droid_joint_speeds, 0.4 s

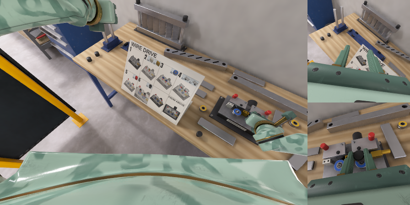R joints 55 78 -112 119 8 -84 -26, 354 -481 123, 67 -47 -57, -57 -82 1, 26. L joints 94 46 -85 118 68 -94 -76, 565 180 429, 82 0 -57, 0 -100 0, 46. Torso joints 440. Base. Camera 103 2 660, 50 2 -87, 3 -100 0

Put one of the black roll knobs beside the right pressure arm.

[-0.02, -0.01, 0.00, 0.01, 0.00, -0.03, 0.02, 1.00, 0.00, 0.00, 0.00, 0.00, 0.00, 0.00, 0.00, 0.58, 0.000, 0.000, 0.000, 0.000]
